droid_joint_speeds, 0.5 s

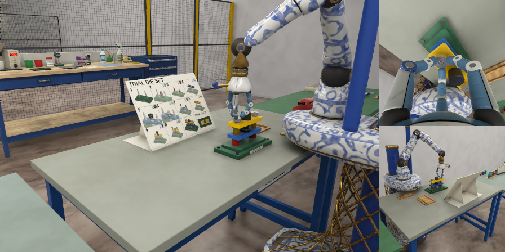R joints -97 30 -51 113 29 52 100, 288 340 154, 0 -1 -100, 36 -93 1, 20, tips 0 -19 147, 16 9 147, -15 9 146. Torso joints 591. Base. Camera -320 1246 442, 66 -69 -30, -72 -69 1

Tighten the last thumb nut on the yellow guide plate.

[-0.28, 0.27, -0.44, -0.01, 0.38, 0.20, 1.83, 0.85, 0.000, 0.000, 0.000, -0.002, 0.002, 0.000, 0.009, 0.004, -0.002, 0.000, 0.000, 0.000, 0.000]
